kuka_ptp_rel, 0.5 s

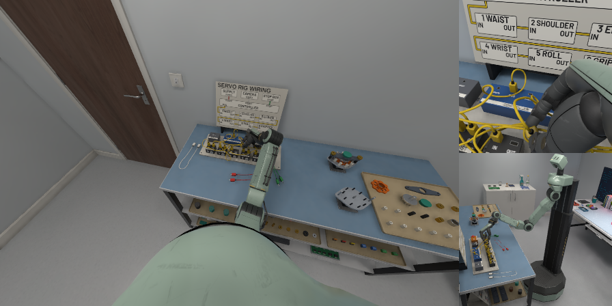R joints 29 29 90 30 -83 13, 720 -175 119, 17 53 -83, 92 -40 -6, 0, tips 10 45 146, 24 65 149, 8 55 75, -14 52 67. Torso joints 621. Base. Head -8 50. Camera 107 -10 778, 64 -9 -76, -13 -99 0

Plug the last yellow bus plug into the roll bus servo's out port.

PTP_REL {A1 -0.25, A2 -0.43, A3 -0.99, A4 0.47, A5 1.53, A6 -0.01}
GRIP(0.2)
SET_thumb({thumb_x 1.7, thumb_y -14.4, thumb_z 7.7})
SET_index({index_x -2.6, index_y 15.3, index_z 9.7})
SET_ring({ring_x 0.0, ring_y 0.8, ring_z -1.3})
